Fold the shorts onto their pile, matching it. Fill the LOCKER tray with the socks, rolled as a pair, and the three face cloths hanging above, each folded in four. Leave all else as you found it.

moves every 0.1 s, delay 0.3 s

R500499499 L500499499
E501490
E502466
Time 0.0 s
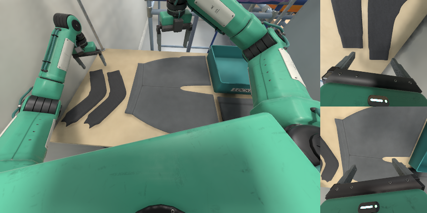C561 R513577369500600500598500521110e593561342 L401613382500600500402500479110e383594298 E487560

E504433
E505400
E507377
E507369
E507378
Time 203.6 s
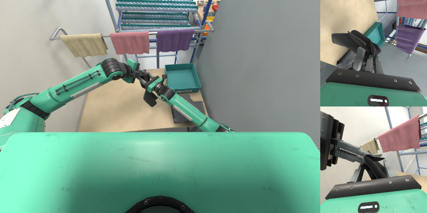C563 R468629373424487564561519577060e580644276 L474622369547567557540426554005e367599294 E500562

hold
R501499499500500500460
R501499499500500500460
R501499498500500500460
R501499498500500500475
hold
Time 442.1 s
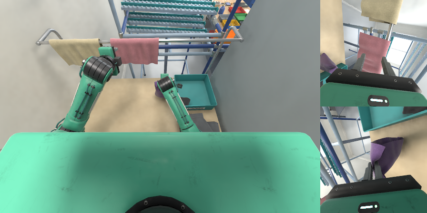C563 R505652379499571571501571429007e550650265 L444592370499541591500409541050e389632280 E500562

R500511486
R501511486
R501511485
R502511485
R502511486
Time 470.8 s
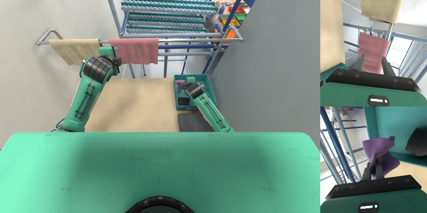C563 R546652377499559580501580441013e597645259 L444592370499541591500409541050e389632280 E500562

R526504517503500500500e511493504
R526504517503500500500e510493505
R525505517503500500500e509493506
R525505517504500500500e509493506
R525505517504500501500
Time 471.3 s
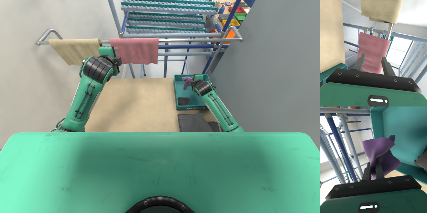C563 R561654387499554584501584446013e604641260 L444592370499541591500409541050e389632280 E500562

R526505517503500500500
R530504518503500499500
R532504518504500500500
R533506518
R501500495500500500500 L507498499 B500500500
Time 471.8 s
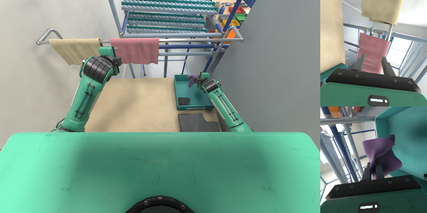C563 R574657396499550587500587450013e610638262 L445592370499541591500409541050e390632280 E500562

B500500500
R499499494500500500500
R499499494
hold
R502499498
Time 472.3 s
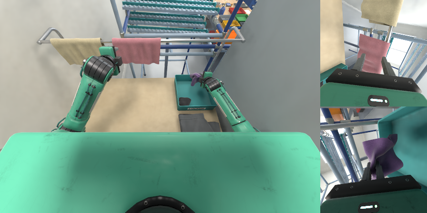C563 R580659401498548588500588452013e613637264 L446592370499541591500409541050e392632281 E500562

hold
hold
hold
hold
hold
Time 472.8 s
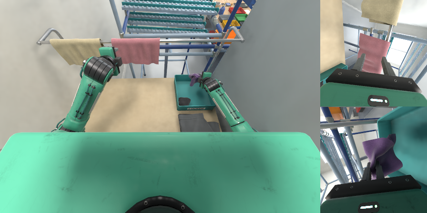C563 R578658399498548588500588452013e611637263 L445593370499541591500409541050e391632280 E500562

hold
hold
Re495501501
R502499500e483509498
Re471516495
Re465519494
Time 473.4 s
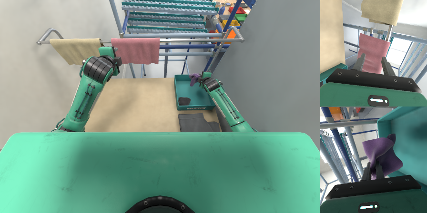C563 R577658399498548588500588452013e611637264 L445592370499541591500409541050e390632281 E500562

Re462518495
Re460516496
Re459514498
Re463510500
hold
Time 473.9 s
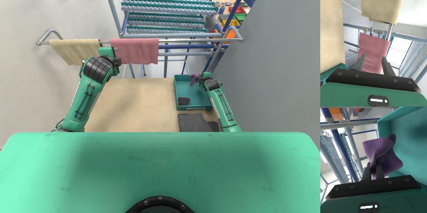C563 R576659400498548587500588452013e595645261 L444592370499541591500409541050e388632280 E500562

hold
hold
hold
hold
hold
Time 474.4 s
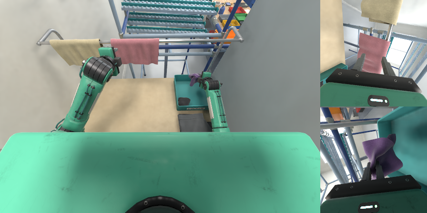C563 R577659400498548588500588452013e582649260 L444593370499541591500409541050e388632280 E500562

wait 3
R501500500
R506506505
R512513512500500500500
R515516516
R516516516499500500500
R515516515
R514516514500501500500
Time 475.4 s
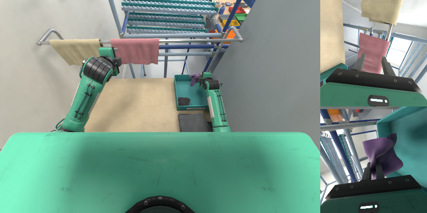C563 R579662403498548587500587452013e584649262 L444593370499541591500409541050e388632280 E500562

R510519513499501500500
R505523511498500500500
R503524511498500499500
R502522510498500499500
R501513505
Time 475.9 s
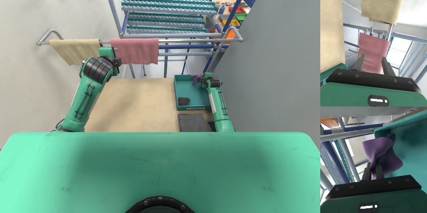C563 R586671410499550587500587450013e586645270 L444593370499541591500409541050e388632280 E500562

hold
R500499498
hold
hold
hold
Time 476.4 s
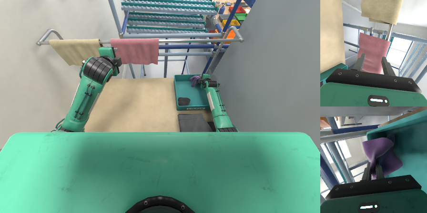C563 R588681415499553585501585447013e586643275 L444593370499541591500409541050e388632280 E500562

hold
hold
R500503496499500500500
R500508493
R500511491499500500500
R500510491498500500500
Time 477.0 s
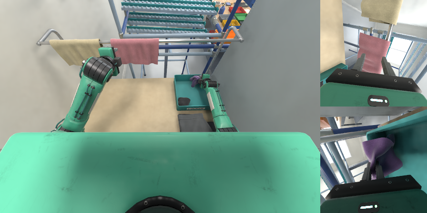C563 R588681415499553585501585447013e585643275 L444593370499541591500409541050e388632280 E500562

R500510492
R500510492498500500500
R500510489497500500500
R500508488496500500500
R500507488496500500500
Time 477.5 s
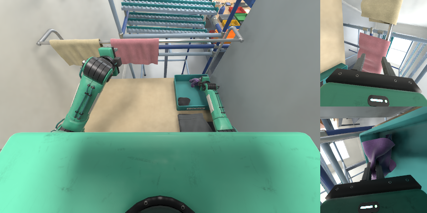C563 R588687412499555584501584445013e585644273 L444593370499541591500409541050e388632280 E500562

R500507488496500500500
R500508487496500500504
R500508487496500500500
R500507488496500500500
R501506488496500500500
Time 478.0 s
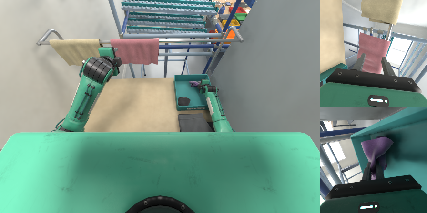C563 R588692406499560580500580440013e585645270 L444593370499541591500409541050e388632280 E500562

R501507488496500500500
R500507487496500500500e504501495
R500505486495500500500
R501503484493500500500
R500503483492500500500
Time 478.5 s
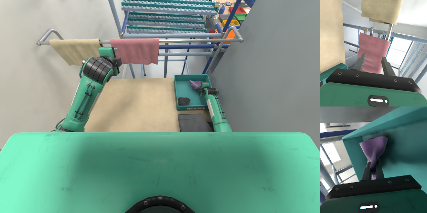C563 R588697400499566575501575434012e586647266 L444593370499541591500409541050e388632280 E500562

R500503483491500500500
R500503484491500500500
R500503484492500500500
R500504483492500500500
R500503484492500500500
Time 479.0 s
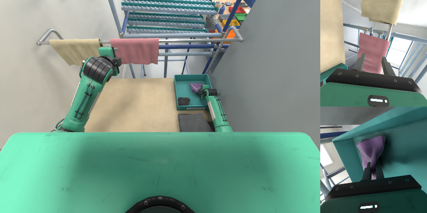C563 R588699393499573568500568427012e588647262 L444592370499541591500409541050e388632280 E500562

R500501490495500500500
hold
hold
hold
hold
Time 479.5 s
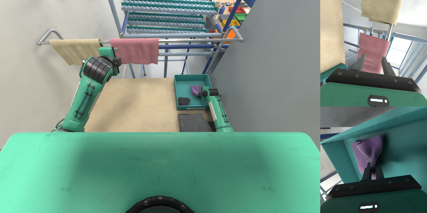C563 R588701385499582557500557418012e589647260 L444592370499541591500409541050e388632280 E500562

R500500495497500499500
R500501490493500499500
R500501489492500500500
R500500489492500500500
R501501489492500500504
R501501489492500500500e505497504
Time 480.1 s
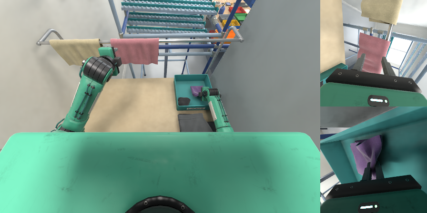C563 R588701383500584554501554416012e589647261 L444592370499541591500409541050e388632280 E500562

R500501488492500500500e505497504
R500501488492499500500
R500501489492499500500
R500500489493500500500
R500500488493500500500
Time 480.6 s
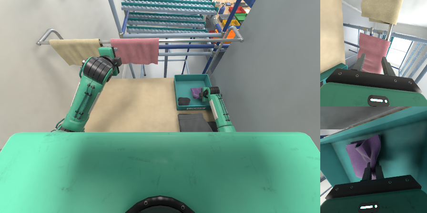C563 R588702377500592540501540408011e591646262 L444592370499541591500409541050e388632280 E500562

R500501487492500500500
R500500487491500500500
R500500486491500500500
R500501486491500500504
R500501486491500500500
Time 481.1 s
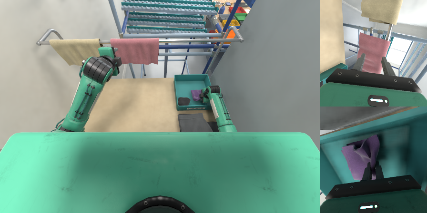C563 R588703372499596529501529404011e592646263 L444592370499541591500409541050e388632280 E500562

R501501486492500500500
R501501487492500499500
R500501491
R499500497498500500500
hold
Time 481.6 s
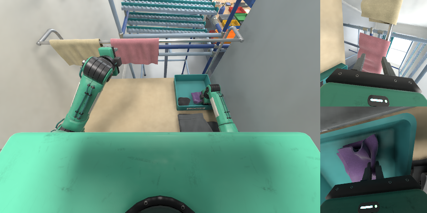C563 R588703365499599513501513401011e593645264 L444592370499541591500409541050e388632280 E500562

hold
hold
hold
R500497495499500500535
R500495492498500500500
R500496493
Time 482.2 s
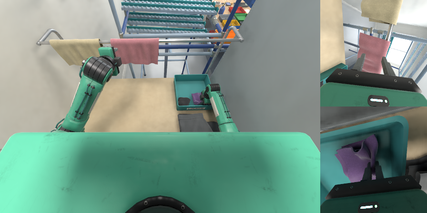C563 R588703363500600508501508400011e593645265 L444592370499541591500409541050e388632280 E500562

hold
hold
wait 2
R500493498
R500486496
R501484496
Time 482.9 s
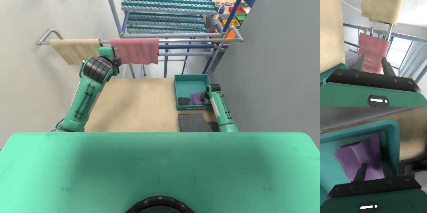C563 R588702360500600506501506400046e593645264 L444592370499541591500409541050e388632280 E500562

R500485496501500500500
R500485496
R499485496501500500500
R497485500503500500500
R493486504505500500500
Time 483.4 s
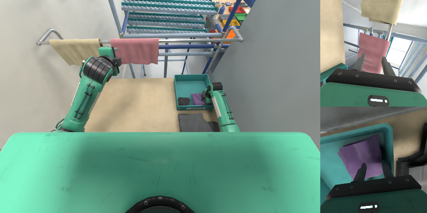C563 R588696359500600507501507400046e594645262 L444592370499541591500409541050e388632280 E500562

R491486506505500500500e500500501
R491486506505500500500e500500501
R492486506506500500500e498500500
R491487505506500501500
R491487505506500501500
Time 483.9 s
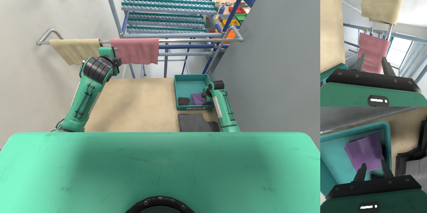C563 R586689360500599513501513401046e595645261 L444592370499541591500409541050e388632280 E500562

R492488505506500500500
R495491504
hold
R499499500
hold
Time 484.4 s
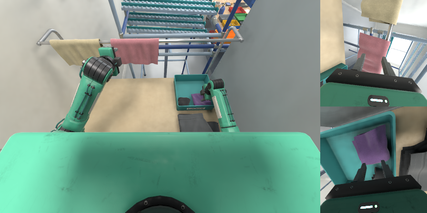C563 R581682364499597524501524403046e593646260 L444592370499541591500409541050e388632280 E500562

hold
hold
R486498506
R471498514499500500500
R465498518
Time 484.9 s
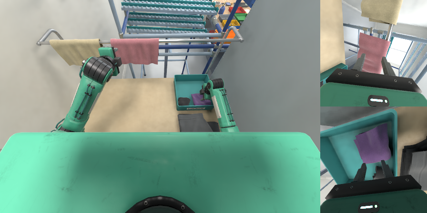C563 R581681364499597524501524403046e593646260 L444592370499541591500409541050e388632280 E500562

R464497518499500500500
R465497517
R465497517499500500500e479495525
R466498516499500500500e479494525
R468498516e479494522
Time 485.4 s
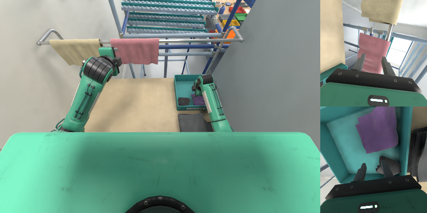C563 R565681372499597522501522403046e585646269 L444593370499541591500409541050e388632280 E500562

R480499510500500500500
hold
R500499498
hold
hold
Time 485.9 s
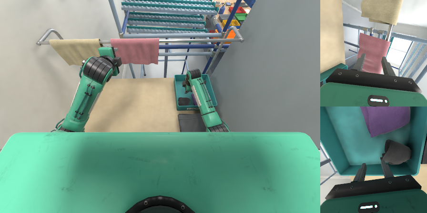C563 R551680380500598521501521402046e575643280 L444592370499541591500409541050e389632280 E500562

hold
R495487496506500500505 L500499501501500500500
R489474493511500500500 L501498503503500500500
R487469491514500500500 L501497503504500500500
R487469491514500501500 L500497503503500500500
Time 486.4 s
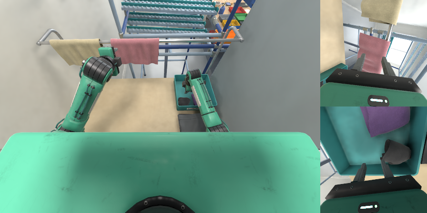C563 R550680380499598522501522403047e574644279 L444592370499541591500409541050e388632280 E500562

R487469492514500501500 L500498504503500500500
R486469493514500500500e500505486 L500498504504500500500
R486470492514500500500e501504487 L501498504504500500500
R487469491514500501500e499504487 L500498504503500500500
R487469491514500501500e498504488 L500497504503500500500
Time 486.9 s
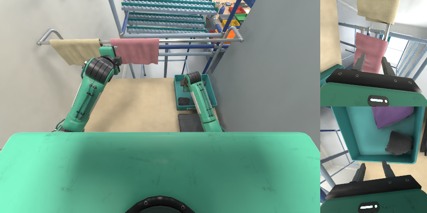C563 R543663376499589546501546411051e574648270 L444592373499535594500406535050e388632279 E500562

R485468492514500500500e496504491 L500497503503500500500
R480467496513499501500e492502497 L501497503504500500500
R473465500513498502500e488500502 L501498504504500500500
R470463502513498502500e486499506 L500498504503500500500
R469462502513497502500 L500498504503500500500
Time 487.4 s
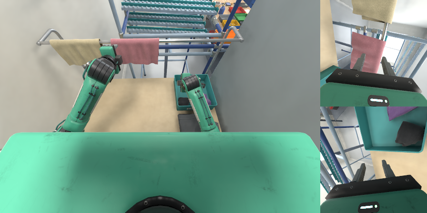C563 R535646372499574568501568426051e573650263 L444591376499530596500404530050e388633278 E500562

R469462501513497502500 L500497504504500500500
R470463500514497502500 L501497503504500501500
R470464500514497502500e486498507 L501498503503500501500
R471463500513497502500e487497510 L501498503503500500500
R471463500513498502500e485497511 L501498503503500500500
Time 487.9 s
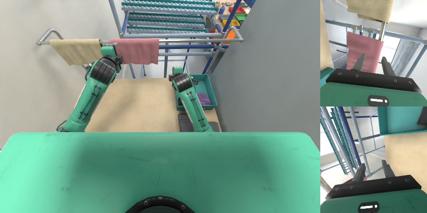C563 R519627374493555583501583445051e566650265 L444590379499523597500403523050e389634277 E500562

R470463500513498502500e483497510 L501498504503500500500
R470463499513497502500e483496510 L501497504504500500500
R471463500513497502500e484495511 L501497503504500500500
R474467508512497501500e486493515 L501497503503500500500
R477471517511497501500e488490520 L501497503503500500500
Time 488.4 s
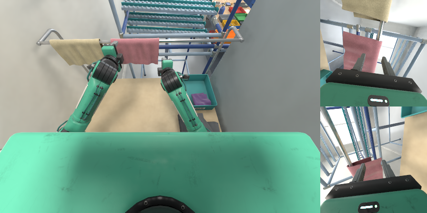C563 R504609374488535593501593464051e557649269 L444590381499518598500402518050e389634277 E500562

R479473521510498501500e489488523 L501498504503500500500
R481475520509498501500 L501498504503500500500
R489484511
R497493502502499500500 L501498498501500500500
L502498497
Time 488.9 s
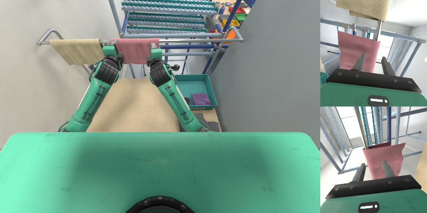C563 R488591382483513598500599487051e549645278 L444589384499512599500401512050e390635276 E500562

hold
hold
hold
R501500499 L501499500
R502500499
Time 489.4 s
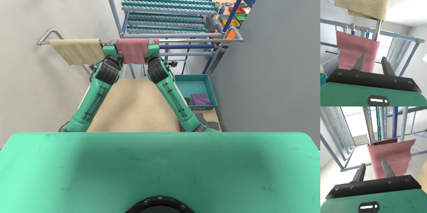C563 R486588384482510598500599490051e548643282 L444589384499511599500401511050e390635276 E500562

L502498499
hold
hold
hold
R501500504 L500499505495500500500
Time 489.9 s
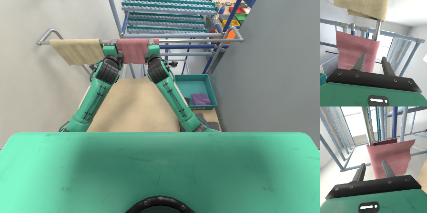C563 R486589384481510598500599490051e548643281 L444589384499511599500401511050e390635276 E500562

R501500510 L500498511490500500500
R501500514 L501498514487500500500
R501500514 L502498514488500500500
R501500513 L501500513492500500500
R501500513e502494511 L501501512
R501500513e502494511 L501503513
